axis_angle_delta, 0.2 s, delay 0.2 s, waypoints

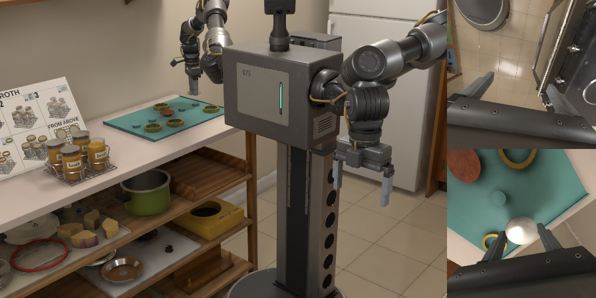R -217 -732 84, 0 0 -100, -45 -89 0, 64. L 374 510 228, 0 0 -100, 0 100 0, 110. Base. Camera 1330 1070 801, -63 -67 -39, -71 70 -4

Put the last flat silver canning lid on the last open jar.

right position: 8.5 2.9 1.0; rotation: 0.89 -0.18 0.43 0.3; gripper: 6.2
left position: 0.0 0.0 0.0
base: 0.1 0.0 0.0
